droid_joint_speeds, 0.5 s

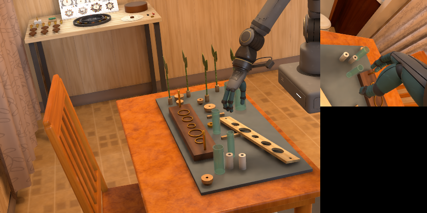R joints -67 15 -48 132 90 18 -96, 415 179 181, 0 0 -100, 81 59 0, 50, tips 13 8 105, 18 70 106, 4 71 105. Torso joints 573. Base. Camera 752 1483 845, -6 -90 -43, -99 12 -11

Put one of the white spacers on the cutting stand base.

[0.01, 0.47, 0.19, -0.38, 0.20, 0.26, -0.11, 0.48, 0.000, 0.002, 0.000, 0.000, -0.003, 0.000, 0.000, -0.003, 0.000, 0.000, 0.000, 0.000, 0.000]
